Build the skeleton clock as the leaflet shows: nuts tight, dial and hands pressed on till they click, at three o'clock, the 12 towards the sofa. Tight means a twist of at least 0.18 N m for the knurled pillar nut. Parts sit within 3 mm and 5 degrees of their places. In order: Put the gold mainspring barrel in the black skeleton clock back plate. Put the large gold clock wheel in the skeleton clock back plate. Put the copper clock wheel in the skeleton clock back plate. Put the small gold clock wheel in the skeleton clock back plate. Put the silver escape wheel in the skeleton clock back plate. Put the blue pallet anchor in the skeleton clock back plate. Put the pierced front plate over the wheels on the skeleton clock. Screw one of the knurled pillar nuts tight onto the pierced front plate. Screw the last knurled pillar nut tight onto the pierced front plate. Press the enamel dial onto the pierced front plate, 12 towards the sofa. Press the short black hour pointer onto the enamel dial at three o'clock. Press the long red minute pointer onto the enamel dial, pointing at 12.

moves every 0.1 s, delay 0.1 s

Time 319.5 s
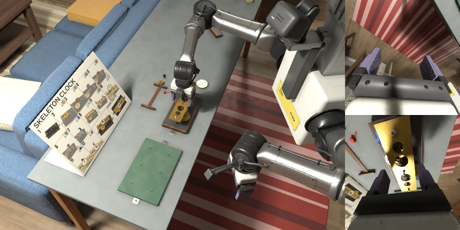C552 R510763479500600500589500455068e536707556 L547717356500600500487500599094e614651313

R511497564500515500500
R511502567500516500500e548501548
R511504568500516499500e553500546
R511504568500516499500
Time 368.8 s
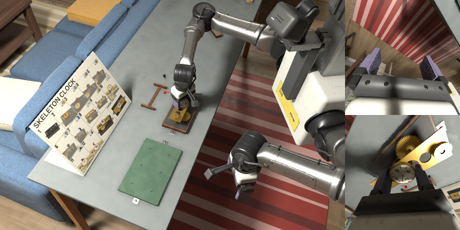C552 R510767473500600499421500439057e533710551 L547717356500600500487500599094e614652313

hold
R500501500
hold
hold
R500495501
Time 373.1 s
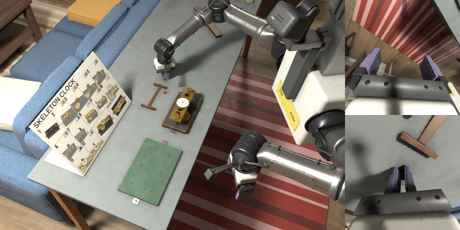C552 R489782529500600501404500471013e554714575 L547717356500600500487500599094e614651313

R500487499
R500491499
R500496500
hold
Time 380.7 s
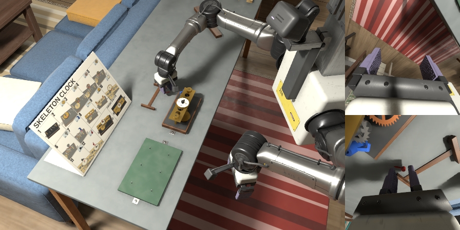C552 R490779503500600501416500446028e542714563 L547717356500600500487500599094e614652313

hold
hold
hold
R499506499500504500500
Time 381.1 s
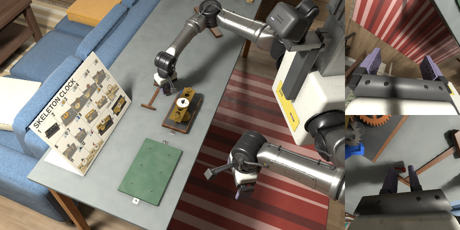C552 R490779503500600501415500447028e542714563 L547717356500600500487500599094e614652313

R498511498499508500500
R499514499499507500500
R500512499
R500507500
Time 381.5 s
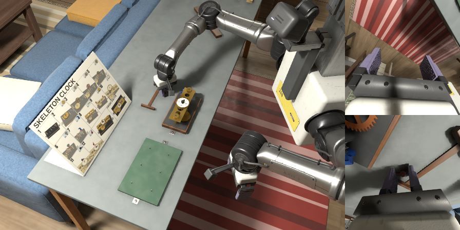C552 R490784503500600500411500454028e541717563 L547717356500600500487500599094e614652313

hold
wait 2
R500500500500500500480
hold
hold
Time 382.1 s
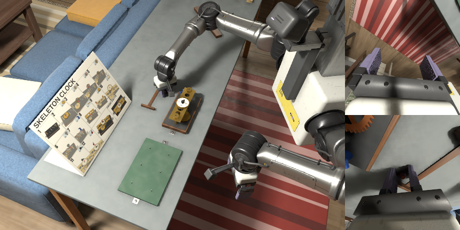C552 R490784503500600500411500454026e541717562 L547717356500600500487500599094e614652313

hold
hold
hold
R500498500
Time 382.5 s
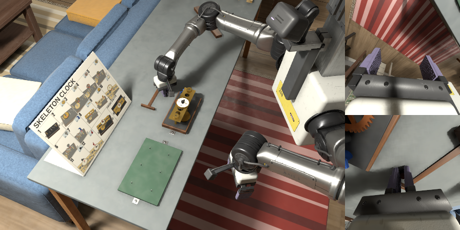C552 R490784503500600500411500454012e541717562 L547717356500600500487500599094e614652313

R500495500
R500491500500500500490
R500486500
R500485500
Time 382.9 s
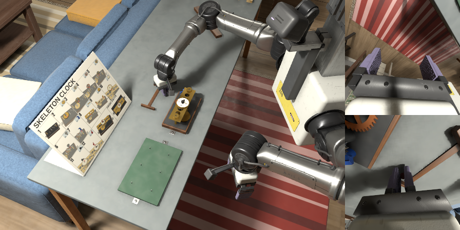C552 R490781503500600500411500454012e542715563 L547717356500600500487500599094e614652313

R500487500
R501491500
hold
hold
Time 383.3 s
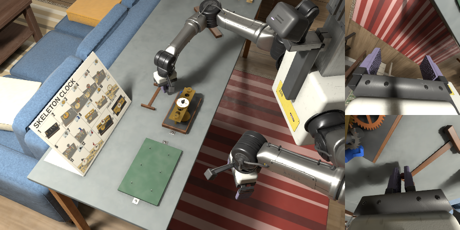C552 R490777503500600500411500454012e542714564 L547717356500600500487500599094e614652313

hold
R502495496500492500500
R505490492500483500500
R508487489500473500500
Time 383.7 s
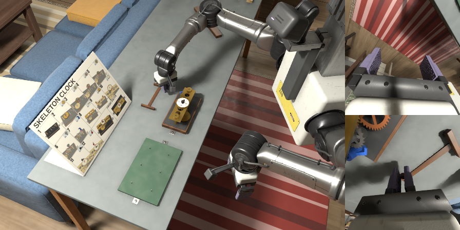C552 R491775501500600500417499444012e542713563 L547717356500600500487500599094e614652313

R509488487500465500500e498492498
R510489487500461500500e497490497
R510489486500460500500e496493495
R510490486500460500500
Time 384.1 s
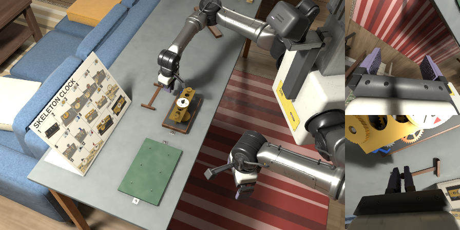C552 R495769495500600500465500406012e541710562 L547717356500600500487500599094e614651313

R510490486500461500500
R510490487500461500500
R510490487500461500500
R509490486500461500500
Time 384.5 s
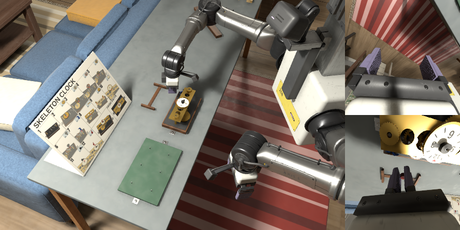C552 R499766490500600500514500401012e539709561 L547717356500600500487500599094e614651313

R510490486500460500500e495493493
R510490486500460500500e495492493
R510490487500461500500e495492492
R510491486500461500500
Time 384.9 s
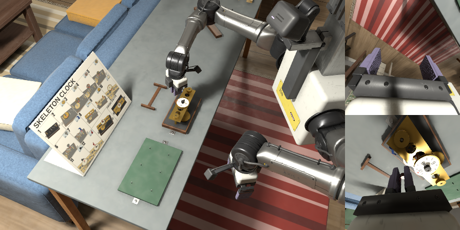C552 R503762484500600500566500425012e538706558 L547717356500600500487500599094e614652313

R511491486500460500500
R510491485500460500500
R510494486500463500500
R510498486500476500500
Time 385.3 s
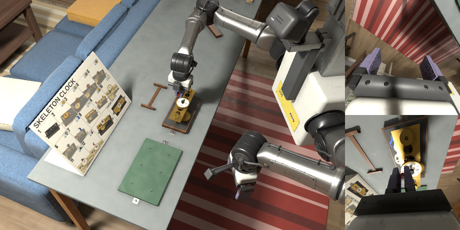C552 R508758478500600500596500472012e535705555 L547717356500600500487500599094e614652313

R509502489500490500500
R505503493
hold
hold
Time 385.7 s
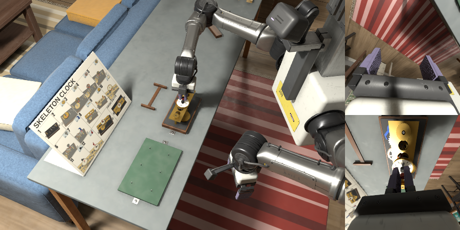C552 R510759475500600500598500481012e534705553 L547717356500600500487500599094e614652313

hold
R500502500
R500504500
R500507500501500499500
R500508500
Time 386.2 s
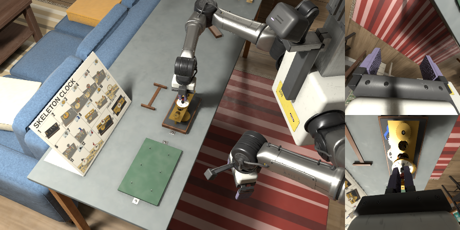C552 R510760475500600500598500480012e534706552 L547717356500600500487500599094e614652313

R500508500500500500500
R500507500
R500505501
hold
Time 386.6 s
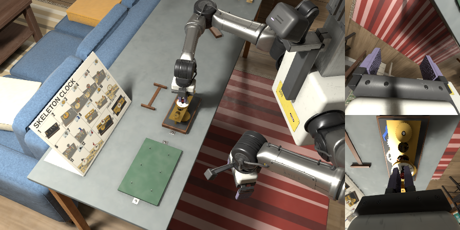C552 R510762475500600500598500480012e534707552 L547717356500600500487500599094e614652313

hold
R500502500
R500500500
R500499500
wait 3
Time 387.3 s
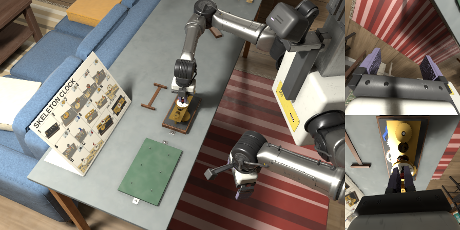C552 R510762475500600500598500480012e534707552 L547717356500600500487500599094e614652313

R500498500
R500497500
R500497500
hold
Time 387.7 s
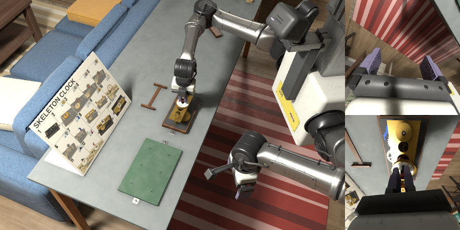C552 R510761475500600500598500480012e534707552 L547717356500600500487500599094e614652313

R500502500
R500505501
R500506500
R500505500
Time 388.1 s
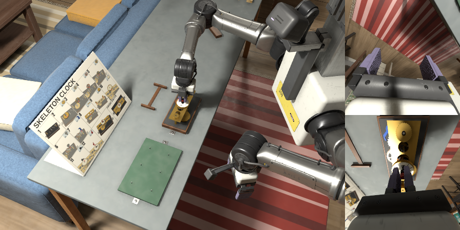C552 R510762475500600500598500480012e534707552 L547717356500600500487500599094e614652313

hold
hold
R500502501
R500500500
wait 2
